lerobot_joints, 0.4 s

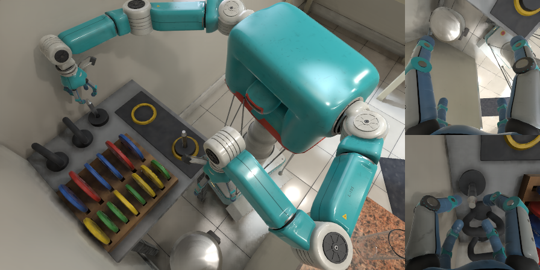R joints 77 55 -59 50 84 -95 -48, 596 -436 913, 0 0 -100, 53 85 0, 46, tips 0 -29 123, 30 0 123, 0 30 123, -30 0 123. L joints 80 43 -52 111 -87 107 -6, 400 126 975, 0 0 -100, 0 -100 0, 126, tips 0 73 123, 73 0 123, 0 -73 123, -73 0 123. Torso joints 380. Base. Camera 579 279 1670, -29 -37 -88, -82 58 2
{"right_j1.pos": 76.7, "right_j2.pos": 55.4, "right_j3.pos": -58.8, "right_j4.pos": 50.4, "right_j5.pos": 83.8, "right_j6.pos": -95.0, "right_j7.pos": -47.8, "right_grip.pos": 36, "right_thumb_x.pos": 0.0, "right_thumb_y.pos": -29.4, "right_thumb_z.pos": 122.7, "right_index_x.pos": 29.5, "right_index_y.pos": 0.0, "right_index_z.pos": 123.1, "right_middle_x.pos": 0.0, "right_middle_y.pos": 29.7, "right_middle_z.pos": 123.0, "right_ring_x.pos": -29.7, "right_ring_y.pos": 0.0, "right_ring_z.pos": 122.8, "left_j1.pos": 80.4, "left_j2.pos": 42.8, "left_j3.pos": -51.8, "left_j4.pos": 111.3, "left_j5.pos": -86.8, "left_j6.pos": 107.4, "left_j7.pos": -6.0, "left_grip.pos": 100, "left_thumb_x.pos": 0.0, "left_thumb_y.pos": 72.7, "left_thumb_z.pos": 123.1, "left_index_x.pos": 72.8, "left_index_y.pos": 0.0, "left_index_z.pos": 123.1, "left_middle_x.pos": 0.0, "left_middle_y.pos": -72.8, "left_middle_z.pos": 123.1, "left_ring_x.pos": -72.8, "left_ring_y.pos": 0.0, "left_ring_z.pos": 123.1, "t1.pos": 379.8, "forward.pos": 0.0, "left.pos": 0.0, "turn_left.pos": 0.0}

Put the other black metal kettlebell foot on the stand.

{"right_j1.pos": 75.9, "right_j2.pos": 55.1, "right_j3.pos": -58.8, "right_j4.pos": 50.3, "right_j5.pos": 83.5, "right_j6.pos": -94.2, "right_j7.pos": -47.9, "right_grip.pos": 36, "right_thumb_x.pos": 0.0, "right_thumb_y.pos": -29.5, "right_thumb_z.pos": 122.7, "right_index_x.pos": 29.6, "right_index_y.pos": 0.0, "right_index_z.pos": 123.0, "right_middle_x.pos": 0.0, "right_middle_y.pos": 30.1, "right_middle_z.pos": 123.0, "right_ring_x.pos": -30.0, "right_ring_y.pos": 0.0, "right_ring_z.pos": 122.6, "left_j1.pos": 80.4, "left_j2.pos": 42.8, "left_j3.pos": -51.8, "left_j4.pos": 111.2, "left_j5.pos": -86.8, "left_j6.pos": 107.4, "left_j7.pos": -6.0, "left_grip.pos": 100, "left_thumb_x.pos": 0.0, "left_thumb_y.pos": 72.7, "left_thumb_z.pos": 123.1, "left_index_x.pos": 72.8, "left_index_y.pos": 0.0, "left_index_z.pos": 123.1, "left_middle_x.pos": 0.0, "left_middle_y.pos": -72.8, "left_middle_z.pos": 123.1, "left_ring_x.pos": -72.8, "left_ring_y.pos": 0.0, "left_ring_z.pos": 123.1, "t1.pos": 379.8, "forward.pos": 0.0, "left.pos": 0.0, "turn_left.pos": 0.0}
